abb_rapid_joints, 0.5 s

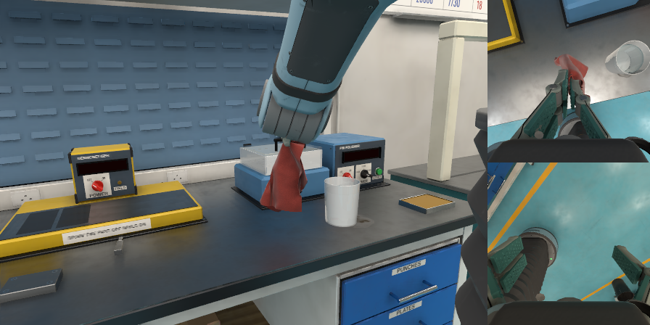R joints 68 21 46 9 -115 -16, 521 -388 269, 0 0 -100, 0 -100 0, 120. L joints 43 23 88 7 -112 21, 511 401 248, 30 25 -92, 52 -85 -6, 2. Torso joints 431. Camera -171 233 339, 90 37 -21, 37 -93 -4
T_ROB_R: MoveAbsJ [67.9,21.5,46.2,8.7,-115.2,-16.3], vmax, fine, tool0;
T_ROB_R: g_MoveTo 119.9;
T_ROB_L: MoveAbsJ [43.0,23.4,87.8,7.2,-111.6,21.2], vmax, fine, tool0;
T_ROB_L: g_MoveTo 2.1;
Set_torso [431.1];

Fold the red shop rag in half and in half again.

T_ROB_R: MoveAbsJ [67.8,21.4,46.7,8.8,-115.6,-16.2], vmax, fine, tool0;
T_ROB_L: MoveAbsJ [43.3,23.7,82.2,9.5,-112.2,35.1], vmax, fine, tool0;
T_ROB_L: g_MoveTo 0.0;
